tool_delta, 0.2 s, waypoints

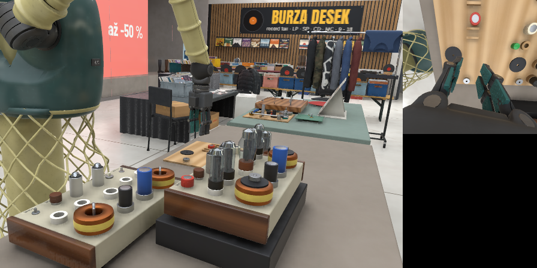R 3 290 1205, -1 100 -1, 77 0 -63, 41. Base. Camera 409, 1 25 97, 100 -4 0

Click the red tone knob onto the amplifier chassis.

R550491507500501496500 B500500500
